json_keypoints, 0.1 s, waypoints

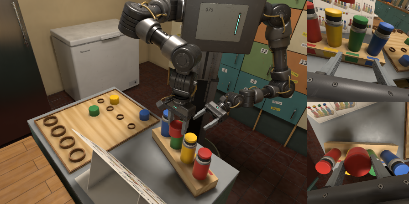R 563 -169 1009, 0 0 -100, -66 -75 0, 59. L 390 -48 901, 51 -77 -37, -83 -56 0, 75. Base. Camera 1185 -211 1550, -82 -7 -57, -11 99 3
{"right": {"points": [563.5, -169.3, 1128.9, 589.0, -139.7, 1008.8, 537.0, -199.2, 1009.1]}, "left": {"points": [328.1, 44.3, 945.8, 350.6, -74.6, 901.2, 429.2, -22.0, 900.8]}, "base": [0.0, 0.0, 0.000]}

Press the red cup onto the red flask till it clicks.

{"right": {"points": [593.1, -120.1, 1130.6, 616.6, -94.2, 1010.7, 570.4, -145.7, 1010.5]}, "left": {"points": [328.0, 43.8, 946.0, 350.6, -75.0, 901.1, 429.2, -22.5, 901.2]}, "base": [-0.2, -0.1, 0.000]}
